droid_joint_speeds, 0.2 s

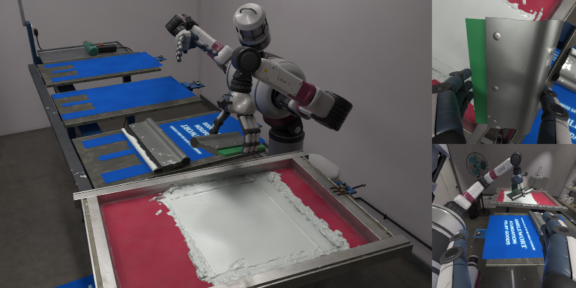R joints 170 63 73 128 -10 -34 38, 452 -39 237, 3 96 -27, 99 0 12, 126, tips 0 -75 145, 23 74 147, 0 74 147, -23 74 147. L joints 159 70 82 89 -89 -110 129, 597 511 132, 25 13 -96, 39 -92 -3, 120, tips 0 75 145, 23 -63 147, 0 -63 147, -23 -63 146. Torso joints 66. Camera 1132 1494 695, -40 -80 -45, -89 45 -1

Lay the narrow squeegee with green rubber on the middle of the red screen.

[-0.03, -0.01, -0.01, 0.00, 0.00, 0.01, -0.02, 0.00, 0.000, 0.000, 0.000, 0.000, 0.000, 0.000, 0.000, 0.000, 0.000, 0.000, 0.000, 0.000, -0.05, -0.04, -0.10, -0.45, -0.18, 0.15, 0.28, 0.16, 0.000, 0.000, 0.000, 0.000, 0.000, 0.000, 0.000, 0.000, 0.000, 0.000, 0.000, 0.000, 0.005]
